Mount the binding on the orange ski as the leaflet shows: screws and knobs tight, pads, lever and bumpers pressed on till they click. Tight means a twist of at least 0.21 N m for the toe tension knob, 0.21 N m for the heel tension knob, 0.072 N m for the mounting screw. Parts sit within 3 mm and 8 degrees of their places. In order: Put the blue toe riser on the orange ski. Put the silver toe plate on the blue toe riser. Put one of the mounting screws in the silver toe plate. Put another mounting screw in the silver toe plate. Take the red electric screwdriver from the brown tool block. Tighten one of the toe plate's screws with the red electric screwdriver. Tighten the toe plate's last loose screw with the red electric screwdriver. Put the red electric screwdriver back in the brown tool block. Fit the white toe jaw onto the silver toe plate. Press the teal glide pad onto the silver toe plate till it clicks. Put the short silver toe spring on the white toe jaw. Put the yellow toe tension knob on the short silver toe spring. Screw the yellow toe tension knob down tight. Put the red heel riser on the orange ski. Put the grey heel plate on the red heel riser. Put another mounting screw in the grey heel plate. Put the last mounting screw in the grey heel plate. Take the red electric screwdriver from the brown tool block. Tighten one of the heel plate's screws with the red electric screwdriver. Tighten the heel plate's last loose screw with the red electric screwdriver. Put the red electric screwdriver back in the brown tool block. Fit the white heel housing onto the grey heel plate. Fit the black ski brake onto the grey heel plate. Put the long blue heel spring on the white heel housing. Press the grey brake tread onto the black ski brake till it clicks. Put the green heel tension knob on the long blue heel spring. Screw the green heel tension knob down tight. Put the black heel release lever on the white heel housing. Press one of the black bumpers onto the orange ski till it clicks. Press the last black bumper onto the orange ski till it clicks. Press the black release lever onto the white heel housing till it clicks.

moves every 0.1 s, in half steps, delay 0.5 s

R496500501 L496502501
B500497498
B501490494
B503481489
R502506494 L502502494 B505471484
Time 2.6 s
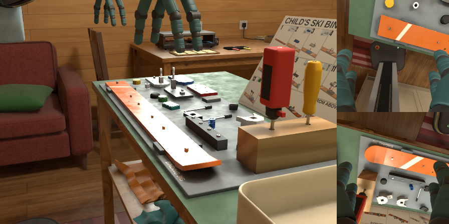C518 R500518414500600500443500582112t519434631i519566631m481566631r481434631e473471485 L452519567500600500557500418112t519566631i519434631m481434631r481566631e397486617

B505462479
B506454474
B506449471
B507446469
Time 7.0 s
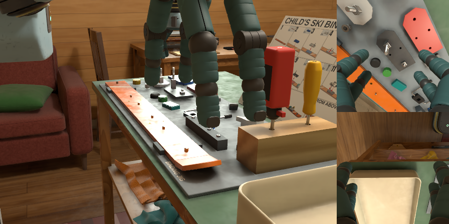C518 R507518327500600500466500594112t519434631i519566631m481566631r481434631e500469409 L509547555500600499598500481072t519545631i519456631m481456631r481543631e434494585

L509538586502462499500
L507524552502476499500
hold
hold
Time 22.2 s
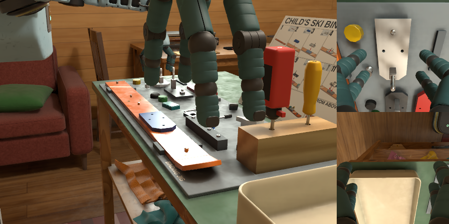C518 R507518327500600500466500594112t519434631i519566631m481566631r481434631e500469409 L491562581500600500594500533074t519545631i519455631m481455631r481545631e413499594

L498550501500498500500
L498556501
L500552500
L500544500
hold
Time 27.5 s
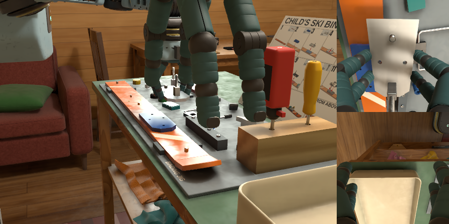C518 R507518327500600500466500594112t519434631i519566631m481566631r481434631e500469410 L503559478499600501594501534053t519534630i519464631m481464631r481534631e460500550

hold
L497502503
L494502500
L479504487
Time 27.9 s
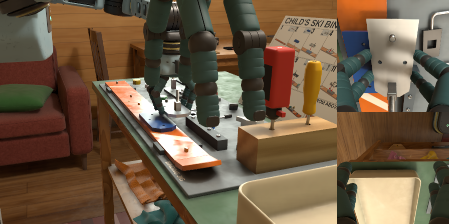C518 R507518327500600500466500594112t519434631i519566631m481566631r481434631e500469410 L504566472500600500594500534053t519534630i519464631m481464631r481534631e462504543

L461506471
L448508459
L444508458
L457510470
L474510484
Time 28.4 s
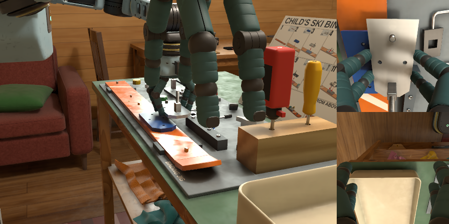C518 R507518327500600500466500594112t519434631i519566631m481566631r481434631e500469410 L504567471500600500594500534053t519534630i519464631m481464631r481534631e462504543

L487512496
L493514502
L497512503
L497510503
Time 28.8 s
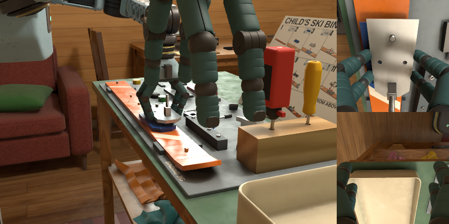C518 R507518327500600500466500594112t519434631i519566631m481566631r481434631e500469410 L496568465500600500594500534053t519534630i519464631m481464631r481534631e462505540

hold
hold
R469500499498504508500 Lt500485497i500526494m500526494r500476494
R439500496497508518500 Lt500495500i500509499m500509499r500492499
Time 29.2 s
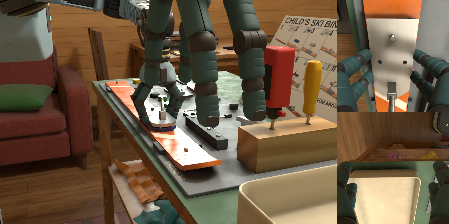C518 R507518327500600500466500594112t519434631i519566631m481566631r481434631e500469410 L495570464500600500594500534053t519534630i519464631m481464631r481534631e462505539

R394496491494514532500 L496502505t500501500i500499500m500499500r500501500
R363488490492518541500 L496498507t500494500i500508499m500509499r500491499
R339474493491522550500 L492482520t500480496i500529493m500529493r500471493
R327458499490526553500 L483464541t500468490i500546482m500546482r500454481
R324438509492530554500 L467448580t500465487i500551476m500551476r500450476
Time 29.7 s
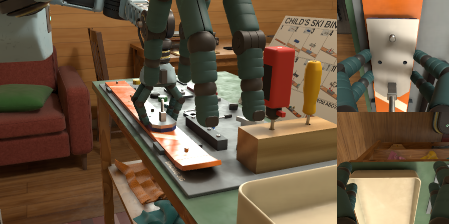C518 R506518327500600500466500594112t519434631i519566631m481566631r481434631e500470410 L495570464500600500594500534053t519534630i519464631m481464631r481534631e462506539

R327424520492532554500 L454444618i500551476m500551476
R335408533492534552500 L443442646t500467488
R344398546491536550500 L438442661
R357388559492540548500 L437442665
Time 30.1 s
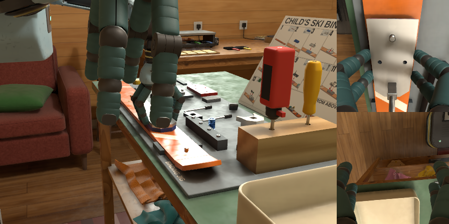C518 R488517325482598498475498597112t519434631i519566631m481566631r481434631e501473408 L494569464500600500594500534055t519534631i519463631m481463631r481535631e462505540

R368382570490542545500 L441444660
R384376586491544543500 L448452637
R396374600490546539500 L459464609
R415374614491550537500 L472478571
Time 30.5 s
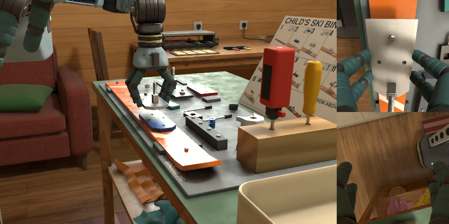C518 R461507327456590499491497600112t519434631i519566631m481566631r481434631e501477405 L489561478501600500594499534053t519533630i519464631m481464631r481533631e458501556

R430376625490552534500
R450382637488554534500
R467388649486556531500
R489396660485558529500
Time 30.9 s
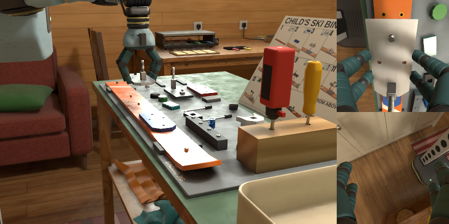C518 R440489337437578506512502599112t519434631i519566631m481566631r481434631e501480401 L480552502501600499594499534053t519533630i519464631m481464631r481533631e444497577

R508406667482560526500e493520469
R528420669480562523500
R546434671478564523500
R568454667477564520500
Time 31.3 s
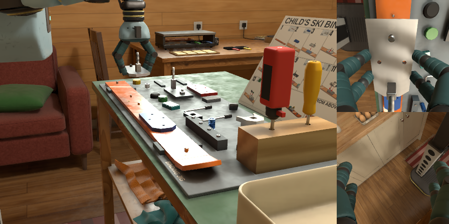C518 R428468358427566521539514591112t519434631i519566631m481566631r481434631e500481397 L477549510500600500594500534053t519533630i519464631m481464631r481533631e437496583

R586470662475564520500
R603490655472564517500
R616506646470564516500e485564445
R629526633468564515500e457570389
